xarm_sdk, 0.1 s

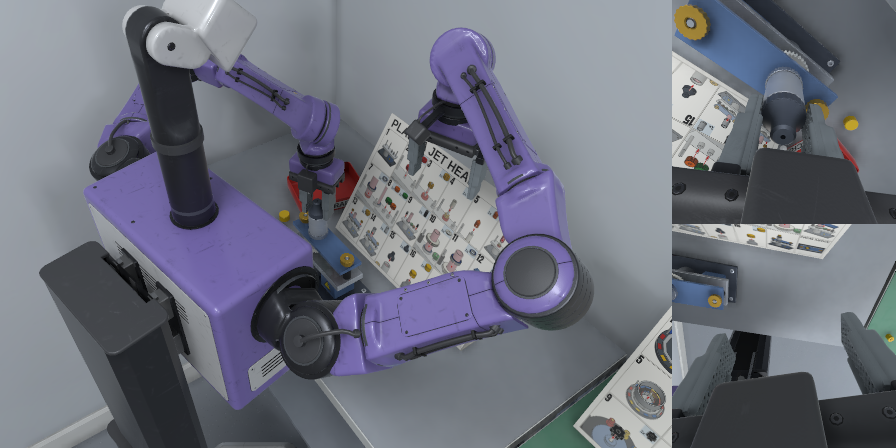R 401 -181 383, 0 0 -100, 19 -98 0, 94. L 353 68 184, 0 0 -100, -30 95 0, 37. Base. Camera -257 -594 1014, 51 51 -70, 71 -71 0
right.set_servo_cartesian([400.5, -180.5, 383.4, -179.9, 0.0, 10.9])
right.set_gripper_position(850)
left.set_servo_cartesian([352.6, 68.3, 184.2, 179.9, 0.0, -162.7])
left.set_gripper_position(332)
base.move(0.0, 0.0, 0.0)

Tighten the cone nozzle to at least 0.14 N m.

right.set_servo_cartesian([400.0, -180.8, 383.3, -179.9, -0.1, 10.9])
left.set_servo_cartesian([351.8, 67.8, 184.2, 179.9, 0.0, -198.7])
left.set_gripper_position(2)
base.move(0.0, -0.1, 0.0)
